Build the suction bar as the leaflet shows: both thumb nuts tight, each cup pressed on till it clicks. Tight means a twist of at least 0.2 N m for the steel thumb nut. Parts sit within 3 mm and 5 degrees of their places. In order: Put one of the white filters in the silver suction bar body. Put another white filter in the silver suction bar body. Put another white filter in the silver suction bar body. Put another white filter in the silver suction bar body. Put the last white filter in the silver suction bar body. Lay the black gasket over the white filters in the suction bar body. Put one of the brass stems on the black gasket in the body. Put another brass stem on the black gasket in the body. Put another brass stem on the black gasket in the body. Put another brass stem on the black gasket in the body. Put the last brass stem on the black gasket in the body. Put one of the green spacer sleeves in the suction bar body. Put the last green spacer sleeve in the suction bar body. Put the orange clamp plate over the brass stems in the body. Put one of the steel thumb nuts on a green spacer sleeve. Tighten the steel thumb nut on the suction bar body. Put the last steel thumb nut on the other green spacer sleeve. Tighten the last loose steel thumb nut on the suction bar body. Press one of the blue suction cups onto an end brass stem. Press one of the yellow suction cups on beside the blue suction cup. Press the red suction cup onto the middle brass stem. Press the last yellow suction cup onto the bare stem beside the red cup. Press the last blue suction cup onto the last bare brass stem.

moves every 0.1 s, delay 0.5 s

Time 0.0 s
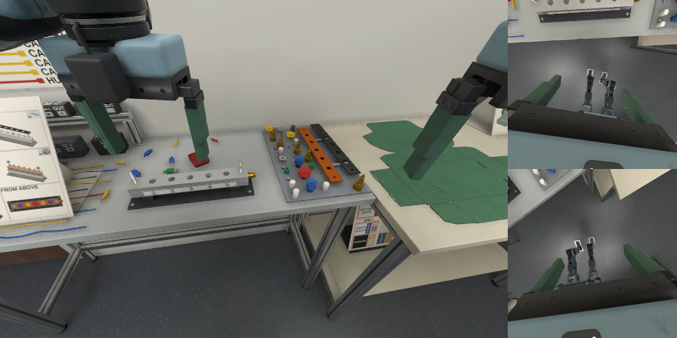C541 R557535286499600500599501487110e608480228 L468539302500600500599500488110e399517293 E507542

hold
B501500503
B504499512
B509498525
B514497537
B518496548
B521496557
B524496565
B526495572
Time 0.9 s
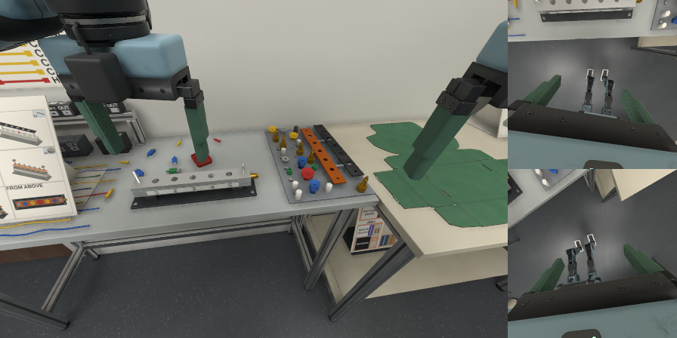C541 R557535286499600501599501487110e608480227 L468539302500600500599500488110e399517293 E507542

B528495576
B529495577
B528495577
B527495576
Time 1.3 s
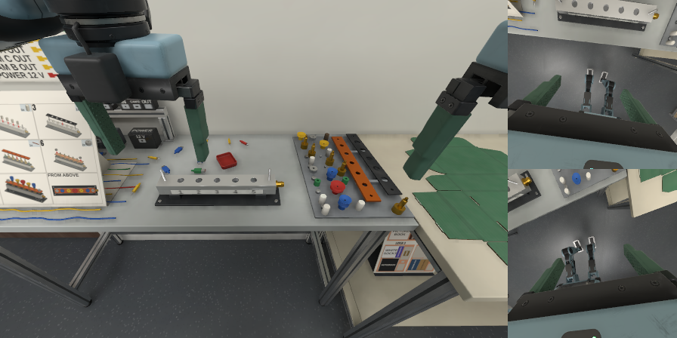C541 R557535286499600500599501487110e608480224 L468539302500600500599500488110e400517294 E507542

B526495572
B524496565
B521496557
B517497547
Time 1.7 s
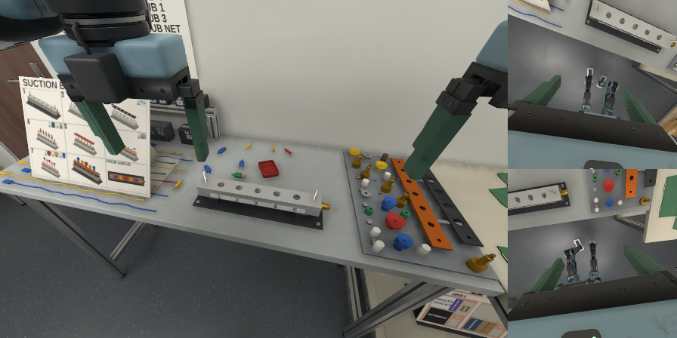C541 R557535286499600500599501487110e608480223 L468539302500600500599500488110e401517294 E507542

B513497537
B509498526
B505499513
hold
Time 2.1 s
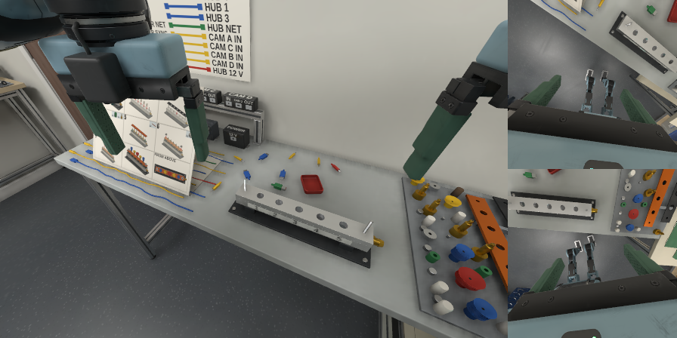C541 R557536286500600500599501487110e608480224 L468539302500600500599500488110e400517293 E507542

hold
hold
hold
hold
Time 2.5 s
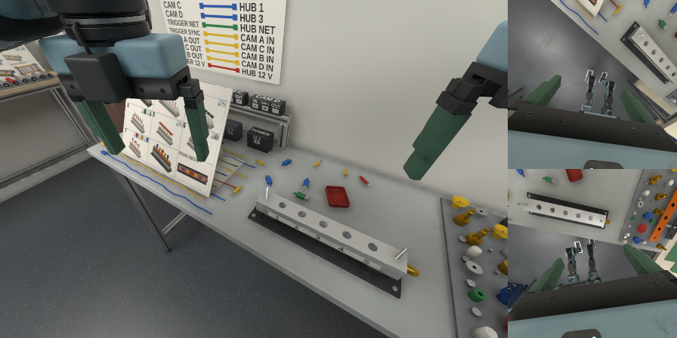C541 R557535286500600500599500487110e608480227 L468539302500600500599500487110e399517293 E507542

E497500
E480499
E450498
E416497
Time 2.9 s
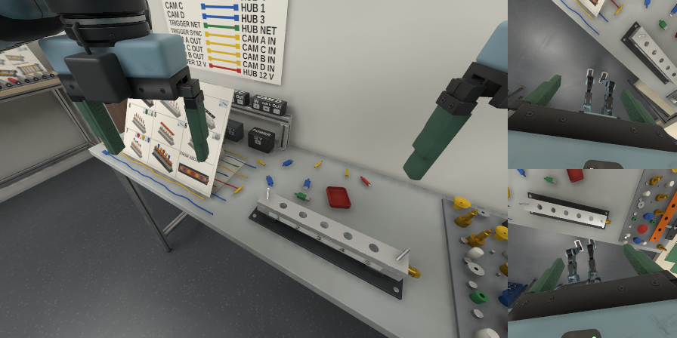C541 R557535286499600500599501487110e608480228 L468539302500600500599500488110e399517293 E507542

E388497
E374497
E376497
E395497
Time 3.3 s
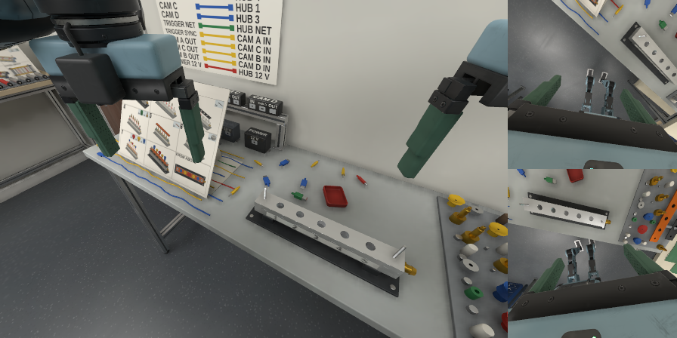C541 R554535288499600500600501491110e608480232 L465539301500600500600500491110e396517289 E505541

E428497
hold
hold
hold
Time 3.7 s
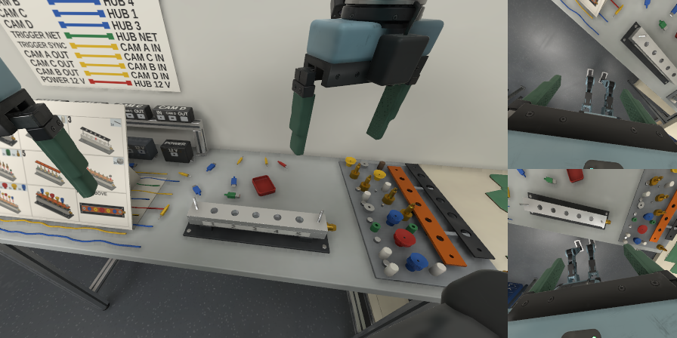C541 R517536307499600500590501543110e591480287 L433539273500600500590500543110e380517228 E475541

hold
hold
hold
hold
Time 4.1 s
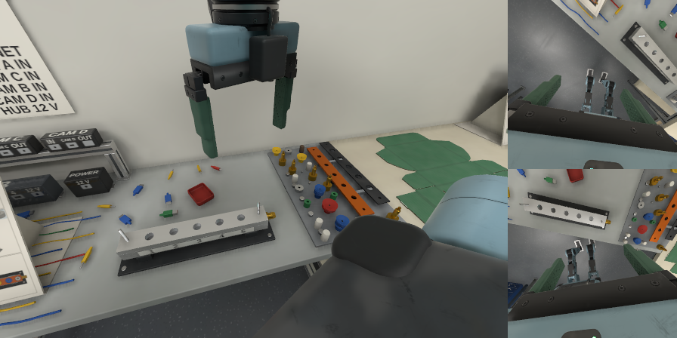C540 R497536309499600500577501563110e574480307 L424539255500600500577500564110e383517199 E460540

hold
R501499501500501500500
R502498504501502501500
R504496507501503501500
R506495509501504501500e508499496
R507494511501505502500e510499495
R509492512502506503500e513500495
R512490515502507503500e516501494
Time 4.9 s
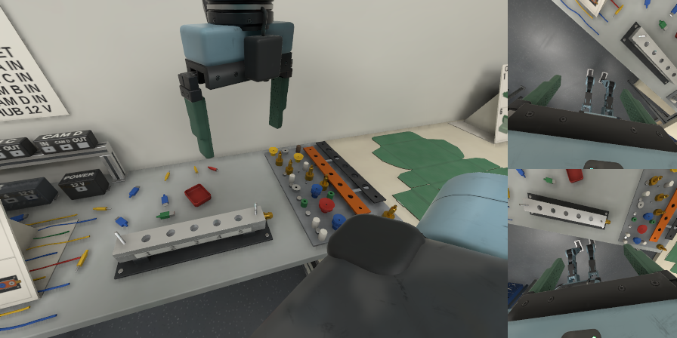C540 R497536310499600500578501563110e574480307 L424539255500600500577500564110e384517198 E460540

R514489517502509504500e517501493
R516489519502510504500e519502493
R518488520502510504500e520503492
R521488521502511505500e522505491
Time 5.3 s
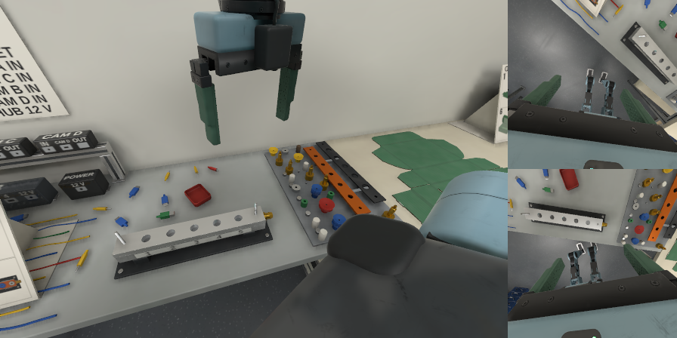C540 R499534314497600502581502558110e577480306 L424540255500600500577500564110e384517198 E460540

R524487522502512506500e524507491
R526487522502513506500e525508491
R529487522501513506500e525509490
R531489522500513507500e527511490
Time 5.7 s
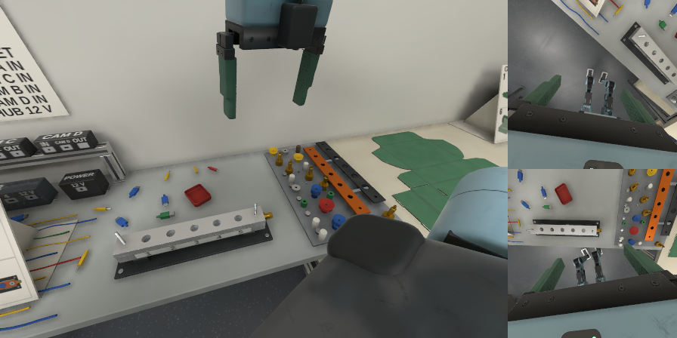C540 R505529321491599505588505547110e584481304 L424540255500600500577500564110e384517198 E460540

R533491522500514508500e527514491
R535492522500514508500e527516491
R536495521499514508500e526518492
R536497520498514509500e526520493
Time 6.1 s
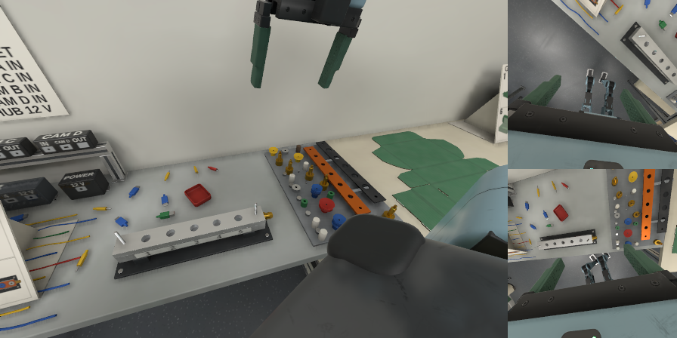C540 R518522332483598510595514528110e597485299 L424539255500600500577500564110e384517198 E460540

R537500520497514509500e525523494
R536504519496513509500e523525495
R535508518495512509500e521527497
R532511517495511509500e520528498
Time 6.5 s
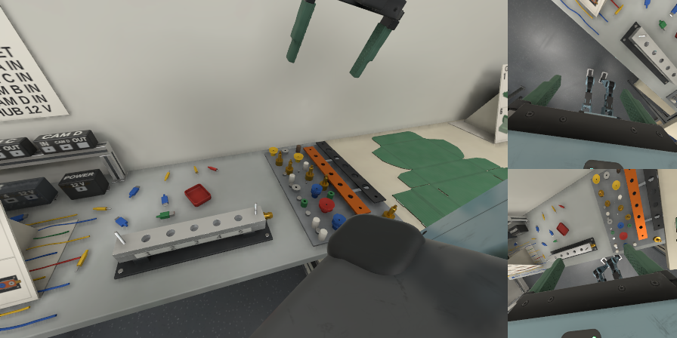C540 R532519341473595514596526508110e609492295 L424539255500600500577500564110e384517198 E460540

R528514516495511509500
R525517516494510509500
R522520515493509509500e512532506
R517521515493507508500e509533508
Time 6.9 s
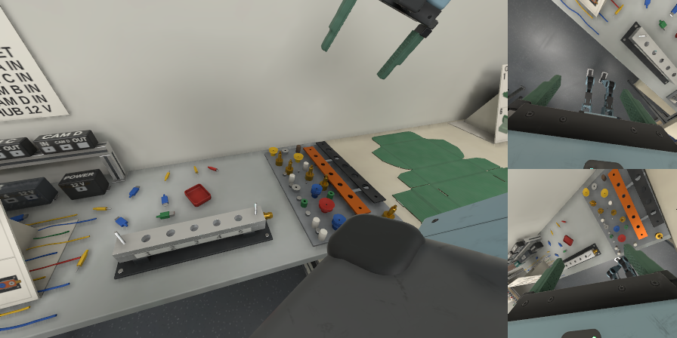C540 R548521349462591515591540488110e620503293 L424539255500600500577500564110e384517198 E460540

R511523514492506507500e505531510
R507524514492505507500e502529512
R502523513492504506500e500528513
R497523513493503505500e497526515
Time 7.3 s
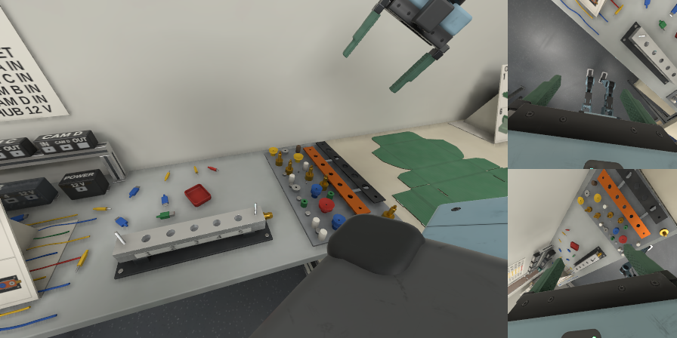C540 R558527355452587513583549473110e625513293 L424540255500600500577500564110e384517198 E460540

R492523512493502504500e494524517
R489521512493501503500e492521517
R486518511493500502500e489518519
R483516510494500501500e488514519
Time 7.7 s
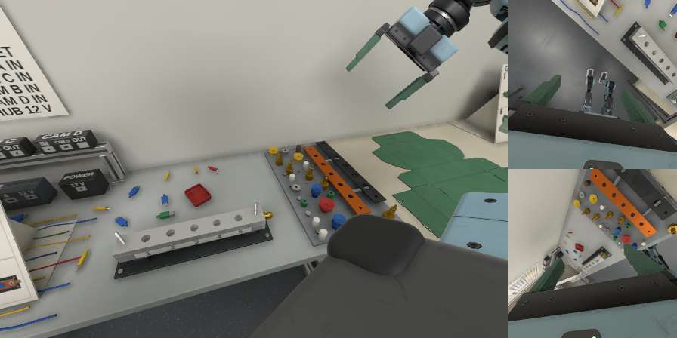C540 R563536361443582508573555460110e628526297 L424539255500600500577500564110e384517198 E460540

R480514509495500500500e487510519
R479511509496499499500e486507519
R479509508496499498500
R479507508497499497500
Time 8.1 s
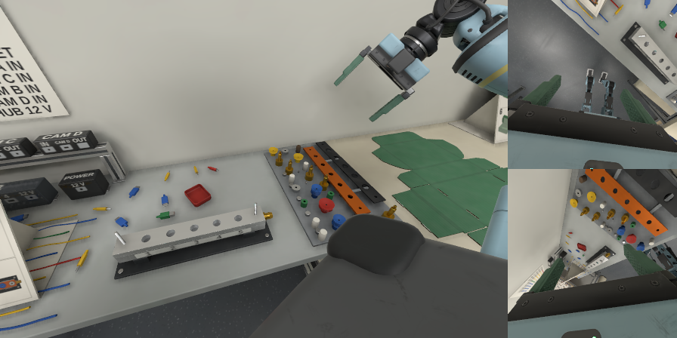C540 R558546367438579500569554452110e624538306 L424540255500600500577500564110e384517198 E460540

R478506507497499496500e481501519
R479505505497499494500e481494517 Le501498499
R480504504497499492500e482490515 Le501499499
R481503504498500489500e478487516
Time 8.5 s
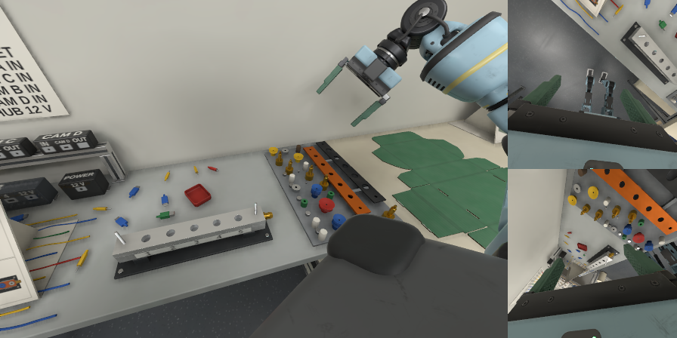C540 R550551371439579493570550449110e618542314 L424539255500600500577500564110e384517198 E460540

R482501503498501486500e476483516
R486499502499501487500e480482512
R491500502499502487500e482485510
R493497503500503487500e483482507
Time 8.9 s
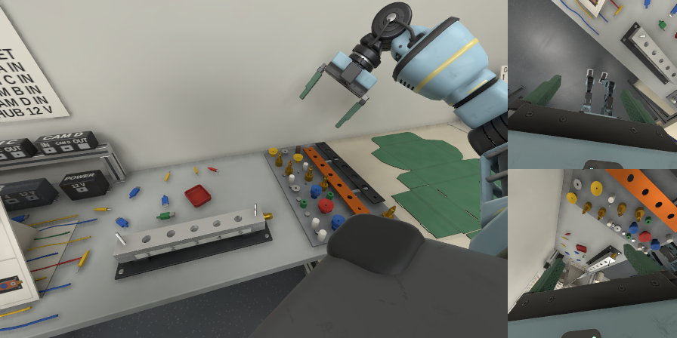C540 R542554373444582489574543448110e612542320 L424540255500600500577500564110e384517198 E460540

R495495503501503488500e484481506
R498493503502503489500e487484504
R500492503503504489500e488484503
R501492504503504489500e489483501
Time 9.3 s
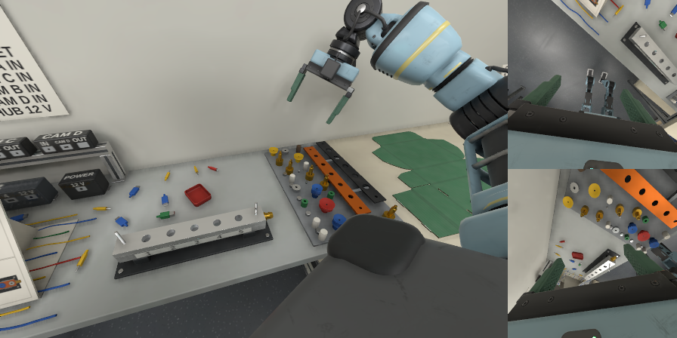C540 R535554375463592487580525446110e601534327 L424540255500600500577500564110e384517198 E460540

R502490503503504490500e489483501
R502490503503504492500e492484499
R503491503503504493500e493487499
R504491503503504493500e494489499
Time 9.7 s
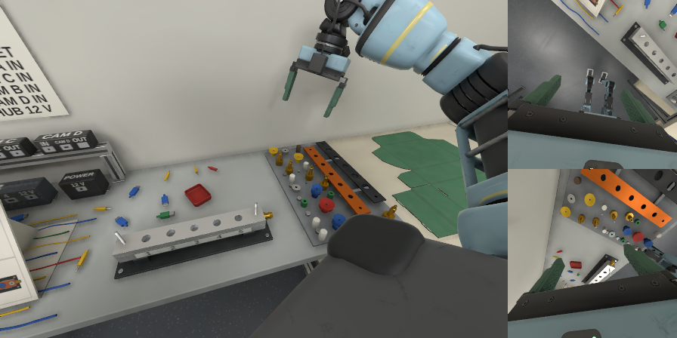C540 R534552376476597490581514443110e597528329 L424539255500600500577500564110e384517198 E460540

R504492502502504494500e494489499
R503493501502503495500
R503495501502502496500
R502496501501501497500
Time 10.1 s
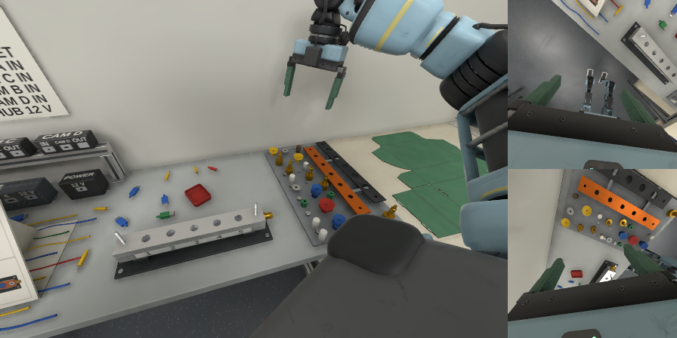C540 R534548377490599495578505438110e592521329 L424540255500600500577500564110e384517198 E460540

R501497501501501498500
hold
hold
hold
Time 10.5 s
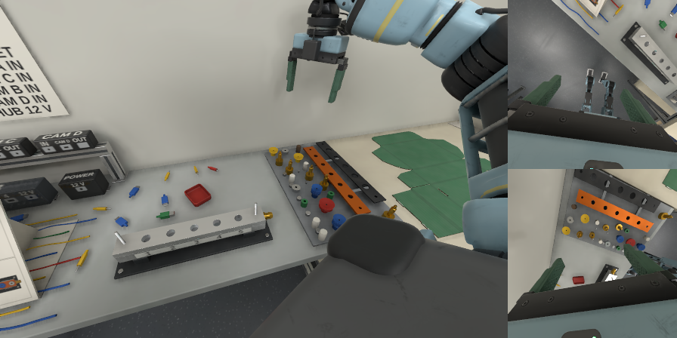C540 R536544378498600499575501434110e590516329 L424540255500600500577500564110e384517198 E460540

R498512495500498500460 L496500496
R496524489500495500460e510517502 L491500492e497499488
R494534484500492500460e513525503 L488500490e498496482
R492540482500491501460 L487500489e498494478
R491543481499490501460 L486500487e499493477
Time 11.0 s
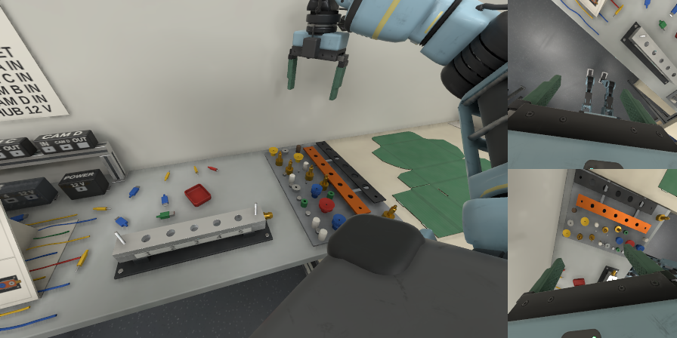C540 R536543378500600500574500433110e589516329 L424539255500600500577500564110e384517198 E460540

R491543481499490500462 L484499487e498497478
R492544481500490500500 L483500486e497503481
R493544483500491501500 L483501486e498502480
R495542486500494501500 L483500486e500498478
